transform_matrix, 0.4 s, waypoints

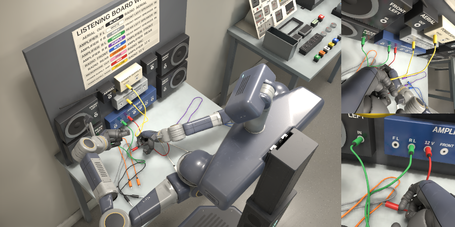R 500 88 28, 8 50 -86, 99 -16 0, 13, tips 17 27 107, 18 66 107, 7 43 74, -10 40 66, -21 39 60. L 439 198 347, -35 -91 -22, -72 12 68, 12, tips 18 -28 107, 17 -67 108, 6 -43 74, -10 -40 66, -22 -39 59. Base. Camera -272 718 1571, 42 -45 -79, -71 -70 2
right matrix: 0.140 0.987 0.080 0.500 0.849 -0.161 0.502 0.088 0.509 -0.003 -0.861 0.028; gripper: 0.013; thumb: 0.017 0.027 0.107; index: 0.018 0.066 0.107; middle: 0.007 0.043 0.074; ring: -0.010 0.040 0.066; little: -0.021 0.039 0.060
left matrix: 0.597 -0.723 -0.348 0.439 -0.393 0.115 -0.912 0.198 0.700 0.681 -0.215 0.347; gripper: 0.012; thumb: 0.018 -0.028 0.107; index: 0.017 -0.067 0.108; middle: 0.006 -0.043 0.074; ring: -0.010 -0.040 0.066; little: -0.022 -0.039 0.059
base: 0.000 0.000 0.000

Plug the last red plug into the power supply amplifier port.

right matrix: 0.143 0.986 0.081 0.533 0.849 -0.164 0.503 0.095 0.509 -0.003 -0.861 0.005; thumb: 0.017 0.027 0.106
left matrix: 0.597 -0.722 -0.348 0.439 -0.393 0.115 -0.912 0.199 0.699 0.682 -0.215 0.347; thumb: 0.018 -0.027 0.107; index: 0.017 -0.066 0.107; middle: 0.006 -0.043 0.075; little: -0.021 -0.039 0.059
